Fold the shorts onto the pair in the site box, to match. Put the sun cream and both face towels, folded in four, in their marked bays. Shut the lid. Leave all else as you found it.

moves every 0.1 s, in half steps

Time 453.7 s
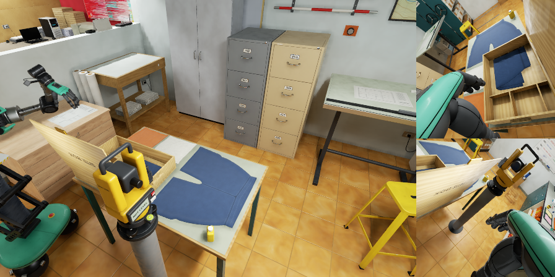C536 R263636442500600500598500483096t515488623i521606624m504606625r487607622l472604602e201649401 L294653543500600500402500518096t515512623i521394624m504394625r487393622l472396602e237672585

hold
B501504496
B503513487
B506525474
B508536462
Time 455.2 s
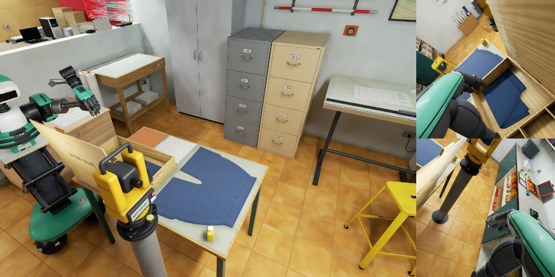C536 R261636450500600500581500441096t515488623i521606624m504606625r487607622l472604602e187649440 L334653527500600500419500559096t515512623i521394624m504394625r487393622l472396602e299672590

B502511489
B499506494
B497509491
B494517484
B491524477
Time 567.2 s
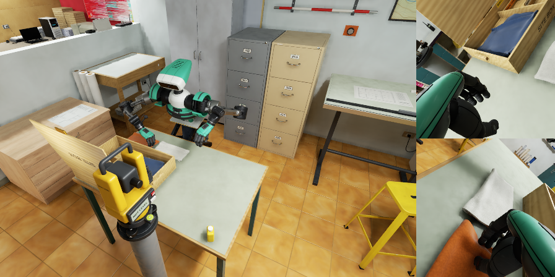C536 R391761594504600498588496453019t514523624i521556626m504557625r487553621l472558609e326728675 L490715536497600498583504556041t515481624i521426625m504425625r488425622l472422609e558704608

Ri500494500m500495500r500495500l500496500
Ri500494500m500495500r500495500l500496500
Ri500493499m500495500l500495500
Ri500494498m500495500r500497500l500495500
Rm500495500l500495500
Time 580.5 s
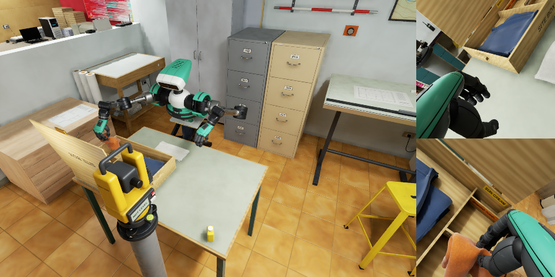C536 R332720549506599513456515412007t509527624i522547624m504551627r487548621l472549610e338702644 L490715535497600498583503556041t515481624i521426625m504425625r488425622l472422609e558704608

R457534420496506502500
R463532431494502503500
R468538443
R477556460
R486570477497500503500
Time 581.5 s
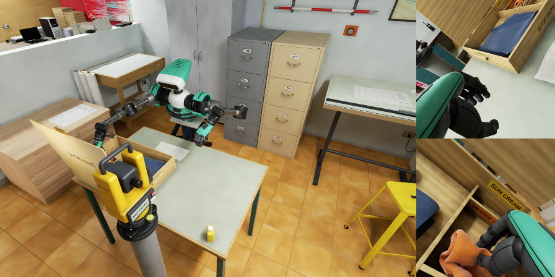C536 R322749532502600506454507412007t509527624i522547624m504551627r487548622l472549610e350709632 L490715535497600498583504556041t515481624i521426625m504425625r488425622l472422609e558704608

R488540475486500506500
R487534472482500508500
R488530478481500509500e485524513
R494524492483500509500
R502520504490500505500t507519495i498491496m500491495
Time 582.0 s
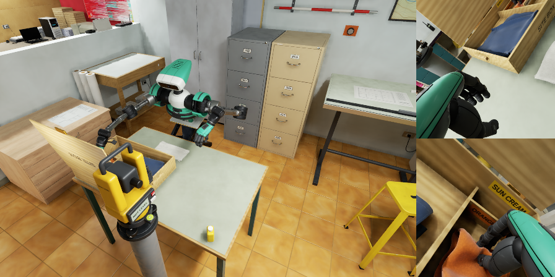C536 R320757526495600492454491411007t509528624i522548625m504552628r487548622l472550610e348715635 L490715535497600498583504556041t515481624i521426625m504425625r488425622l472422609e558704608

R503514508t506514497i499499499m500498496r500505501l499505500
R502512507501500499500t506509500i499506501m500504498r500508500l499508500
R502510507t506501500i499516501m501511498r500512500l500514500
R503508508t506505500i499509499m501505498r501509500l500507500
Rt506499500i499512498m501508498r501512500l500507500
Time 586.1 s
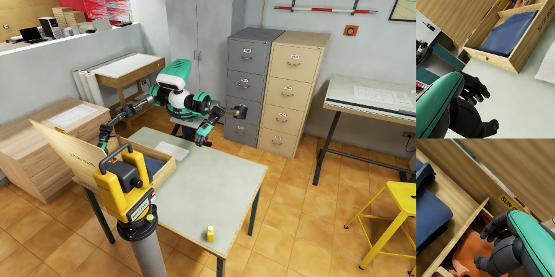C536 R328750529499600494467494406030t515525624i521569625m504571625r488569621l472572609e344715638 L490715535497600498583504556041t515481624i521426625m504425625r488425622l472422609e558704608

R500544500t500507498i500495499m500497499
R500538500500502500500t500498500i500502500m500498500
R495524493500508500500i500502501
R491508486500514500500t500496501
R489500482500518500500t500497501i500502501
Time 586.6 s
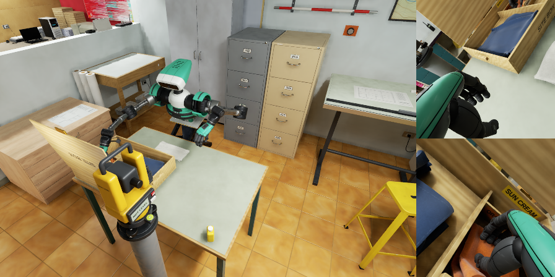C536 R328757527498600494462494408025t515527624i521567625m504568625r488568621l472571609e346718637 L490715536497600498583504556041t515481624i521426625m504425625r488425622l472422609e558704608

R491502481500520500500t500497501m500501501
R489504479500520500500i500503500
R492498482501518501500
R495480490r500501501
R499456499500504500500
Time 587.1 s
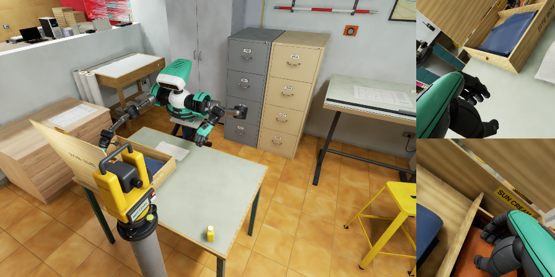C536 R326755523497600495448494415029t515524625i521569625m504568626r488569622l472571609e353713630 L490716535497600498583503556041t515481624i521426625m504425625r488425622l472422609e558704608

R500440506r500501500
R503428511
R508424518499494501500i500499500
R513422528497490503500i500501500m500502500r500501500l501501500
R518424543496484502500e443490548
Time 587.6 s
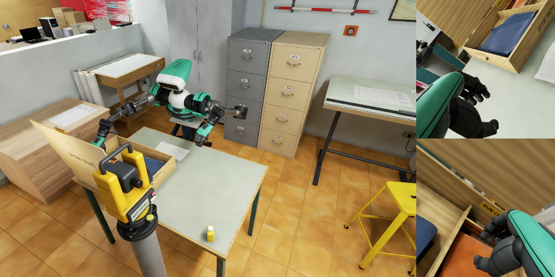C536 R328736528496600493452492413031t515524625i521570625m504570626r488570622l472572609e347709634 L490715535497600498583504556041t515481624i521426625m504425625r488425622l472422609e558704608

R521426557494480500500t500498499i500502500m500502499r500502500l500502500
R524432560496478502500
R524434554496478502500t500498500i500501500m500502500r500502500l500502500
R520448543496482502500
R514462532497488500500
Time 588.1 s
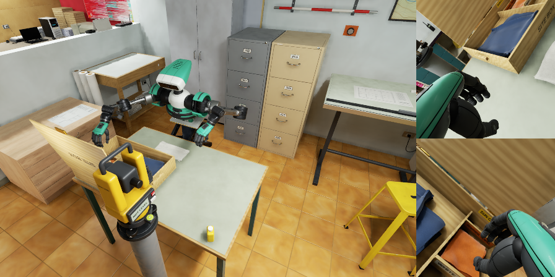C536 R333720540496599487467486407035t515522624i521571625m504572625r488572622l473574609e335708647 L490715536497600498583504556041t515481624i521426625m504425625r488425622l472422609e558704608

R509482517
R503494506
R500500500500498500500
R500498500
hold
hold
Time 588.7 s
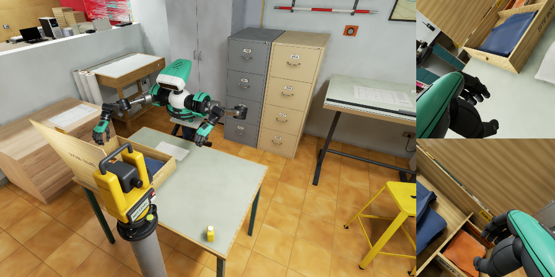C536 R334718542496599486470486406035t515522625i521571625m504572625r488572622l473574609e333708649 L490715535497600498583503556041t515481624i521426625m504425625r488425622l472422609e558704608

hold
R524498509501494499500
R550494519501486499500
R574494529500478500500
R586496533500472500500
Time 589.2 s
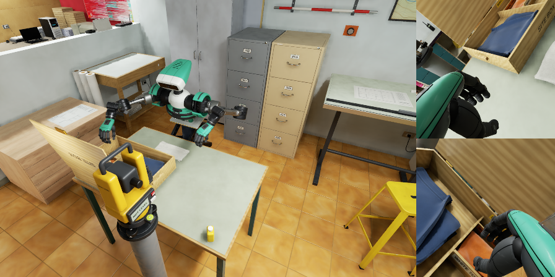C536 R345717547498599486482486403035t515522625i521571625m504572625r488572622l473574609e332709651 L490715535497600498583503556041t515481624i521426625m504425625r488425622l472422609e558704608

R597496537503468500500e494506513
R599496539503468500500e496502510
R600494542503468500500e497504506
R600492542501468499500e500504500
R599494539501468499500
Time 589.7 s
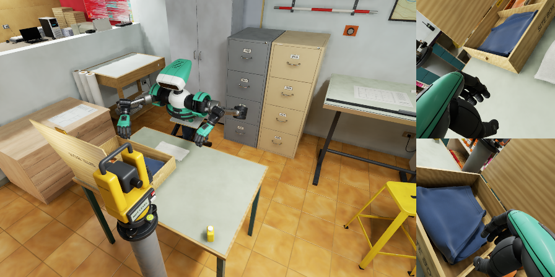C536 R369716556501599487507487401035t515522625i521571625m504572625r488572622l473574609e331711653 L490716536497600498583503556041t515481624i521426625m504425625r488425622l472422609e558704608

R601496535503468500500
R602504534504466498500
R603510529503464500500
R604518525503464500500
R606522521503464500500
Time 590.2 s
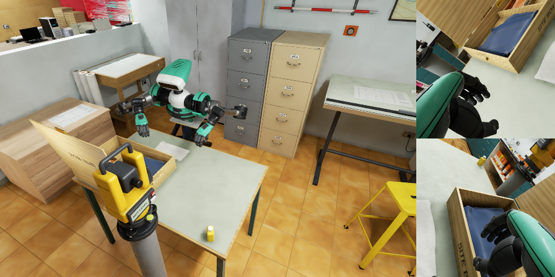C536 R396718565504599490538489408035t515522625i521571625m504572625r488572622l473574609e335713647 L490715536497600498583503556041t515481624i521426625m504425625r488425622l472422609e558704608

R604528516503464500500
R604532511503464500500
R601536505501462501500e538512461
R596540501501462501500
R596544498500462500500
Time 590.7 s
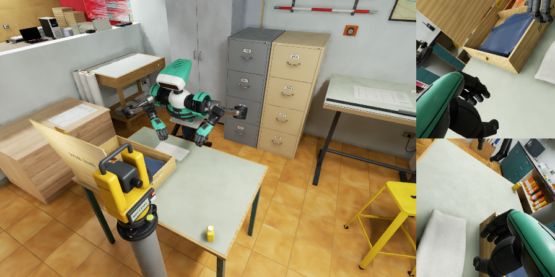C536 R426728568505600494569492428035t515522625i521571625m504572625r488572622l473574609e345716637 L490715535497600498583503556041t515481624i521426625m504425625r488425622l472422609e558704608

R595546497500464500500
R589544497501466501500
R581538498501468501500
R565530500500474500500
R548522501500480500500
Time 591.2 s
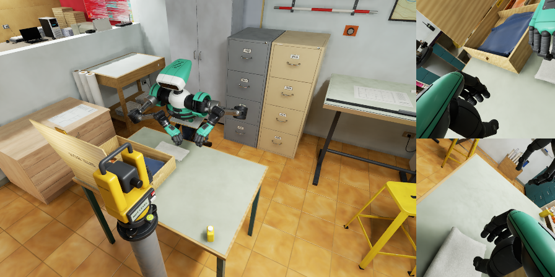C536 R447738567505600497587494451035t515522625i521571625m504572625r488572622l473574609e360721628 L490715535497600498583503556041t515481624i521426625m504425625r488425622l472422609e558704608

R525512499
R508504500
hold
hold
hold
hold
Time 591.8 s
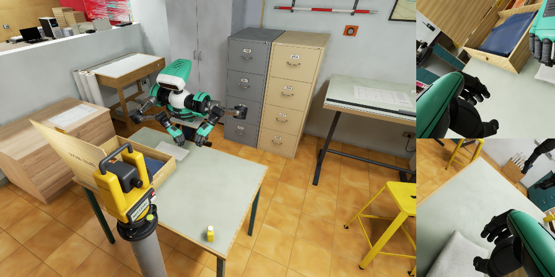C536 R449739567505600497588494453035t515522625i521571625m504572625r488572622l473574609e362721627 L490715535497600498583503556041t515481624i521426625m504425625r488425622l472422609e558704608

R503514497
R507540493
R511562488501500501500
R511576485
R509576490
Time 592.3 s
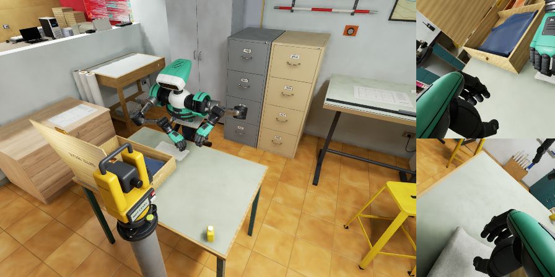C536 R451749565505600498588495453035t515522625i521571625m504572625r488572622l473574609e365726627 L490715535497600498583503556041t515481624i521426625m504425625r488425622l472422609e558704608

R505566494
R501546499
R500526500
R500512500
R500512500
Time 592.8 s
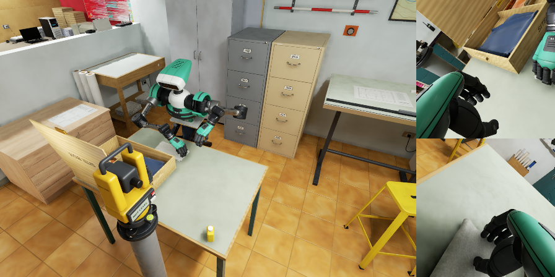C536 R452761564505600498588495453035t515522624i521571625m504572625r488572622l473574609e365731629 L490715536497600498583504556041t515481624i521426625m504425625r488425622l472422609e558704608

R500510500t500502500i500499500m500498500r500495500l500495500
Rt501507499i500497500r500494500l500494500
Rt502514497i500494499m500496499
R500508500t502519495i500492498m500496498
R500506500500500500500t502516496i500493498m500496499r500498500l500498500
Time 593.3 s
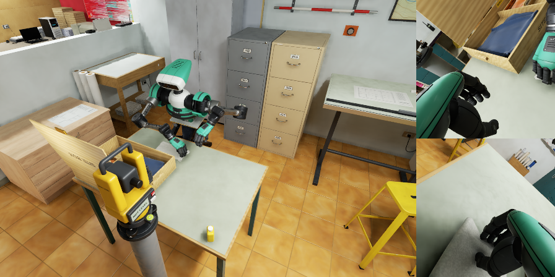C536 R452762564505600498588495453020t516532622i521566624m504569624r488567622l473569609e366731628 L490715536497600498583503556041t515481624i521426625m504425625r488425622l472422609e558704608

Ri500495499m500497500r500498500
R499506501i500496499m500497500r500498500l500498500
Rt500504500i500495500m500497500r500498500l500498500
Rm500497500r500498500l500497500
R497508500t500504499i500495499m500497500r500498500
Rt500506499i500494499m500496500r500497500l500497500
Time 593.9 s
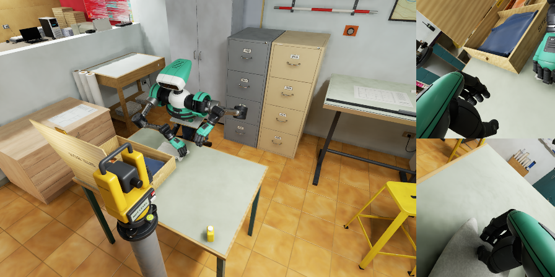C536 R452762564505600497588494453009t517540621i521563624m504565624r488563622l472564609e365732629 L490715536497600498583504556041t515481624i521426625m504425625r488425622l472422609e558704608

Rt500506498
R497510500r500498500
Rt500507498i500493498m500496499r500498500l500498500
Rr500498500
hold
R497508500i499493498m500496499l500499500
Rr500499500
hold
R497510500t500508497i500492498
hold
hold
Rr500499500
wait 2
R486490506498500496500l500499500
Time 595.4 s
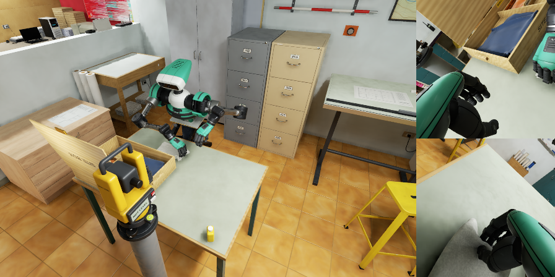C536 R452762564505600497588494453007t517540622i521562625m504562624r488558622l472561609e366732629 L490715536497600498583504556041t515481624i521426625m504425625r488425622l472422609e558704608

R475472512492500488500
R467458516489500482500m501496499
R460452520488500478500
R452458526488500475500
R443470532488500475500
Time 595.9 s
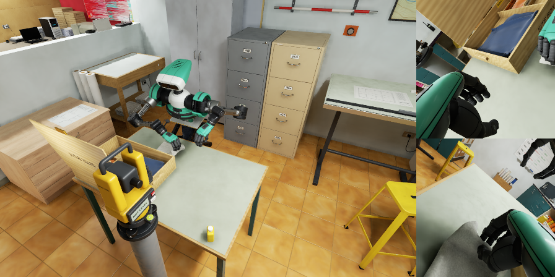C536 R442751569524596487585472455006t517541621i521562625m504562625r488558622l472560609e353736638 L490715536497600498583504556041t515481624i521426625m504425625r488425622l472422609e558704608

R439480537488500475500
R438488538488500475500
R439500534488500475500
R441510532489500476500
R443518529490500478500
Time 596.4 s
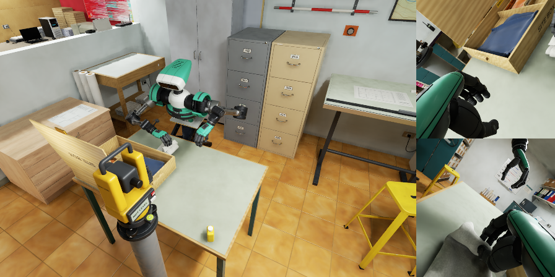C536 R427750578544586476576449459006t517541621i521562625m504562625r488558622l472560609e341745660 L490715536497600498583504556041t515481624i521426625m504425625r488425622l472422609e558704608

R445522528491498481500
R450526528492498485500e485516570
R456528525494500489500
R464528521498500493500
R472526515t500507498
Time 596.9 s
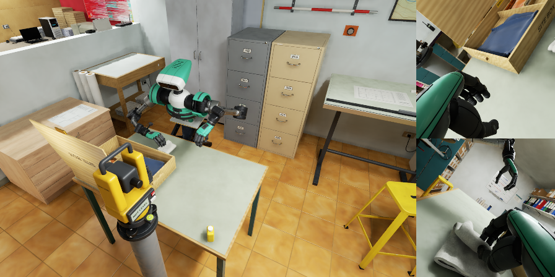C536 R415757584554579471570439462006t517541621i521562625m504562625r488558622l472560609e337750678 L490715536497600498583504556041t515481624i521426625m504425625r488425622l472422609e558704608

R482514511t499503499i500494498m500498499r500501500l500502500
R488498508t499494502i500499500m500501500r500505500l500505500
R486492509t498483502i500508500m500509500r500510500l500510501
R481490509t498489502i500503500m500503500r500506500l500506500
R474484514t499486501i500508500m500507500r500509500l500509500
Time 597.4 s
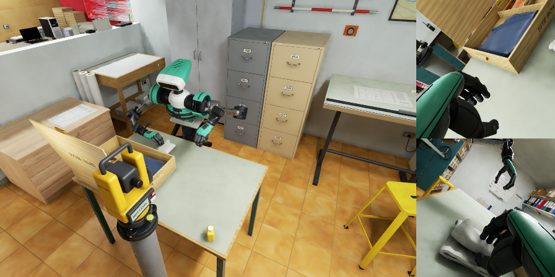C536 R410756586554579471570439462024t515528624i521567625m504567625r488566622l472568609e336749682 L490715535497600498583504556041t515481624i521426625m504425625r488425622l472422609e558704608

R470478518t500496501i500502501m500501501r500503500l500503500
R470470518503500506500t500492500i500507500m500507500r500508500l500508500
R477460514508500515500t500496500i500505500
R490450505512498522500
R504448496515498528500
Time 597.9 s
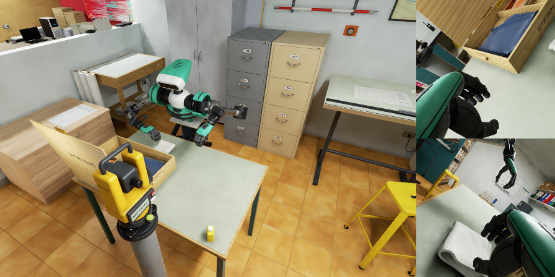C536 R404748590546585476575448460039t515520624i521574625m504574625r488574622l472576609e331742682 L490715536497600498583504556041t515481624i521426625m504425625r488425622l472422609e558704608

R514452491517500529500
R519458491516500530500e495450428
R526468489516500530500e502452423
R531478487516500530500
R532484486515502528500
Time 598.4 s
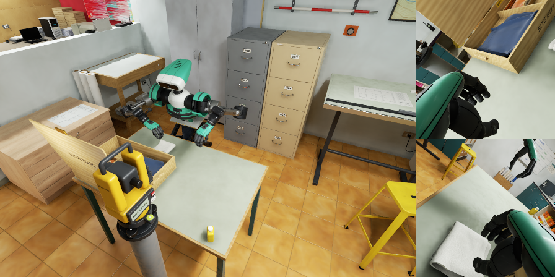C536 R410738587518598491586480454039t515520624i521574625m504574625r488575622l472577609e331730662 L490715536497600498583503556041t515481624i521426625m504425625r488425622l472422609e558704608

R529484486512500525500
R524488489511500521500
R517490494508500515500
R508494497503500508500
hold
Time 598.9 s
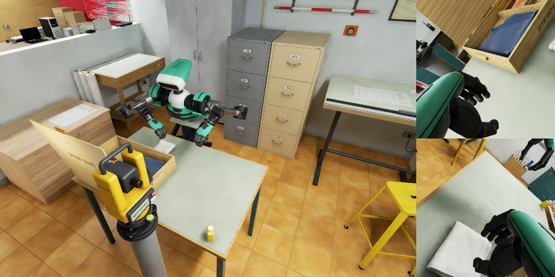C536 R414736585504600498588496453039t515520624i521574625m504574625r488575622l472577609e336723649 L490715535497600498583503556041t515481624i521426625m504425625r488425622l472422609e558704608

hold
hold
R507512498
R517534491
R526554483
R534568477501498501500
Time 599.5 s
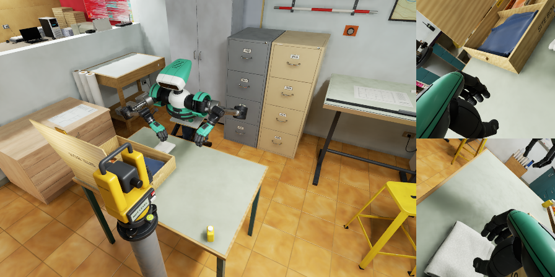C536 R417743583504600498588496453039t515520624i521574625m504574625r488575622l472577609e338726648 L490715536497600498583503556041t515481624i521426625m504425625r488425622l472422609e558704608

R534574477
R532574480
R523568486
R511560494
R503544500
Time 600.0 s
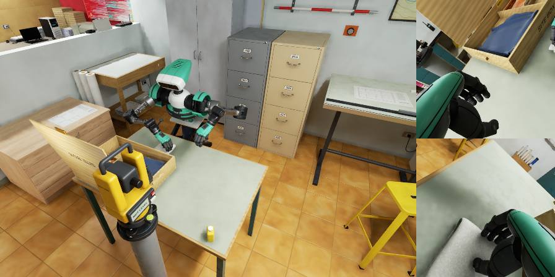C536 R424761579503600499588497453039t515519624i521573625m504573625r488575622l472577609e343733646 L490715536497600498583503556041t515481624i521426625m504425625r488425622l472422609e558704608

R499528501
R499522501m500502501
R499514499t501500501i500502501
R497512500t501505501i500496501m500497501r500495500l500495500
R499510501i500496500
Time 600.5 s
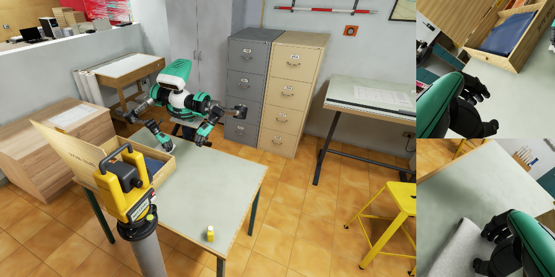C536 R424760579503600498588497453039t514519624i521573626m504573625r488574622l472576609e343733646 L490715536497600498583503556041t515481624i521426625m504425625r488425622l472422609e558704608

R499510501t501510500i500494500m500496501r500495500l500495500
R499508501t501506499i500493499m500495500r500495500l500495500
Rt501501500i500489500m500491500r500490500l500495500
R497508500i500494500m500495500r500495500l500495500
Rt501499500i500494500m500495500r500495500l501495500
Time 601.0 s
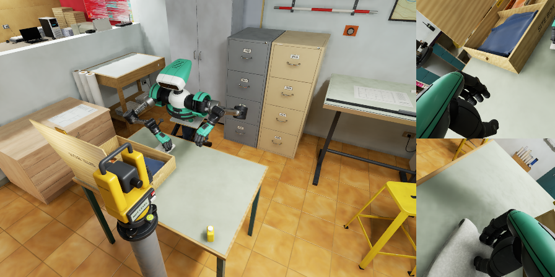C536 R424760579503600498588497454026t514522625i521563626m504564625r488563622l472567609e343733646 L490715536497600498583504556041t515481624i521426625m504425625r488425622l472422609e558704608

Ri500493499m500495500r500495500l501495500
R497508500l500495500
Ri500494499m500495500r500494500l500495500
Ri500494500m500496500r500494500l500495500
Rm500496500r500494500l500495500
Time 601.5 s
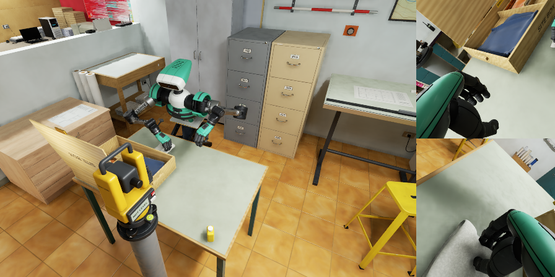C536 R424760579503600498588497454021t515522624i521557626m504558625r488557622l472559609e343733646 L490715536497600498583504556041t515481624i521426625m504425625r488425622l472422609e558704608

Ri500494500m500495500r500494499l500495500
Ri500492499m500495500r500494499l500495500
Ri500492498m500495500r500494499l500495500
Ri500493498m500494500r500495500l500495500
Ri500497499m500494500r500496500l500496500
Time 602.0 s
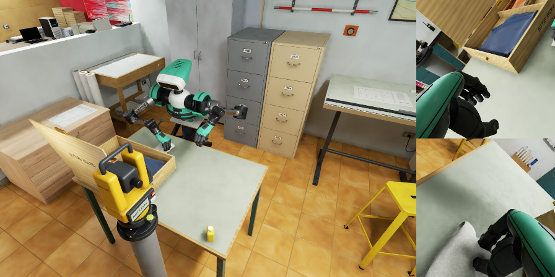C536 R424760578503600498588496454017t515520625i521551626m504553626r487550622l472553609e343733646 L490715536497600498583504556041t515481624i521426625m504425625r488425622l472422609e558704608

Rm500494500
Rt501513498i499495498m500498498
Rt501520497i499492497m500497497
Rt502525495i499489496m500495497
Rt502524495i499489496
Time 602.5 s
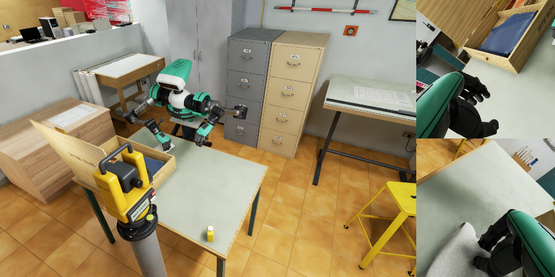C536 R424760579503600498588497454013t515522625i521550625m504551625r487547622l472549609e343733646 L490715536497600498583504556041t515481624i521426625m504425625r488425622l472422609e558704608

Rt502523494i498488495
R497506500t502524494m501492497
R497488500
R497464500t502524494
R496442502500502500500
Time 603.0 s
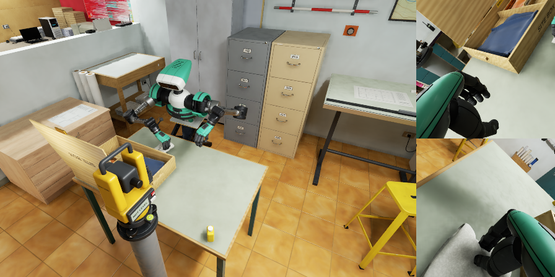C536 R424758579503600499588497453010t515525625i520549625m503550626r487547622l472549609e343732645 L490715536497600498583503556041t515481624i521426625m504425625r488425622l472422609e558704608

R492430506501504501500t502523494m501492497
R476428511503514503500
R460430517506522505500t502523494
R449434521507530507500t503524494
R442436522509534508500
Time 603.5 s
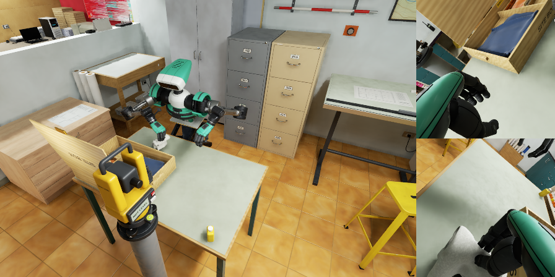C536 R418740581500600501582501443009t513525625i520550625m503549627r487547622l472549609e339723646 L490715535497600498583504556041t515481624i521426625m504425625r488425622l472422609e558704608

R439438523508534510500
R439438523508534510500e474452522
R441440520509534508500t504524493e477452519
R447444517507532507500
R458456513506526505500
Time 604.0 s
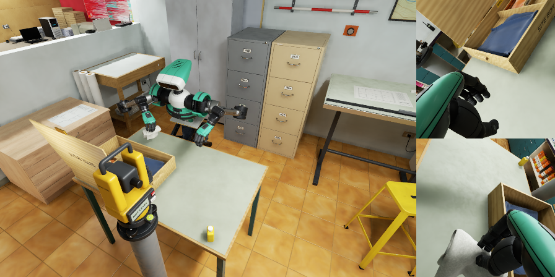C536 R401724587495599509560510421008t511526625i520549625m503549627r487547622l472549609e332712651 L490715536497600498583503556041t515481624i521426625m504425625r488425622l472422609e558704608

R468466511505518507500
R480482507504510504500
R494494503501504501500
hold
hold
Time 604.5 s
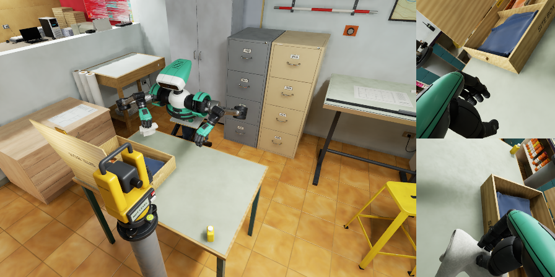C536 R396719589493599512550514415008t511526625i520549625m503549627r487547622l472549609e331709653 L490715535497600498583504556041t515481624i521426625m504425625r488425622l472422609e558704608

R500498500
hold
hold
R500500500
hold
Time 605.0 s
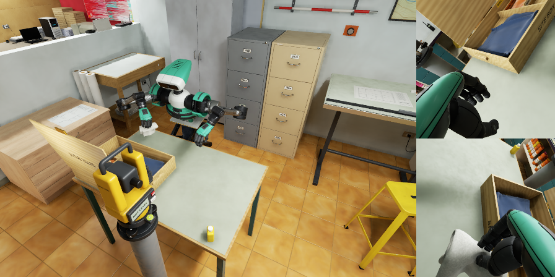C536 R396718589493599512550514415008t511526625i520549625m503549627r487547622l472549609e331708652 L490715535497600498583503556041t515481624i521426625m504425625r488425622l472422609e558704608

hold
hold
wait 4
R497500500
R481496497501508501500
R463494493503518500500
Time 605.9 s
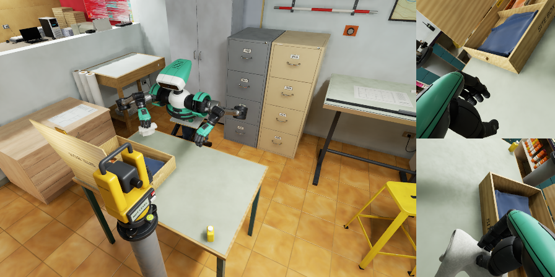C536 R393718589493599513547515413008t510526625i520549625m503549627r487547622l472549609e331708653 L490715535497600498583504556041t515481624i521426625m504425625r488425622l472422609e558704608

R444490490504526501500
R431490486504532501500
R424488485506536503500
R423486487506536503500
R421486485506536503500
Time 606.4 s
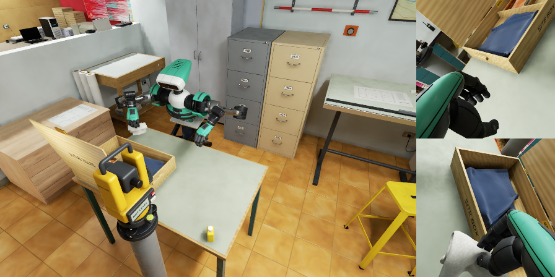C536 R374715585497598519519520404008t509526625i520548625m503549627r487547622l472549609e328706658 L490715535497600498583504556041t515481624i521426625m504425625r488425622l472422609e558704608

R420488484503538503500
R421490477503538503500
R422492470503536503500
R424496458503536503500e507482490
R427498447501538501500e510480480
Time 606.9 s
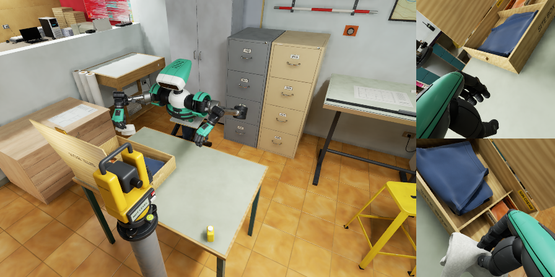C536 R354713577503597523485523404007t508527625i520548625m503550627r487547622l472549609e328703658 L490715535497600498583504556041t515481624i521426625m504425625r488425622l472422609e558704608

R428500437501538501500e518482468
R426508430499536501500e524486459
R432518430497534503500e524490462
R442536439497532503500
R467560465496520504500
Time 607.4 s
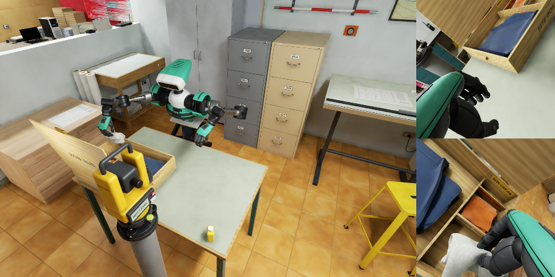C536 R337719560510597520456523413007t507527624i520547625m503550627r487547622l472549609e334700649 L490716535497600498583503556041t515481624i521426625m504425625r488425622l472422609e558704608

R491578489493508505500
R503584508493502505500
R505574515494502503500
R509566517494500503500m502492495
R511562515494500503500e483526533
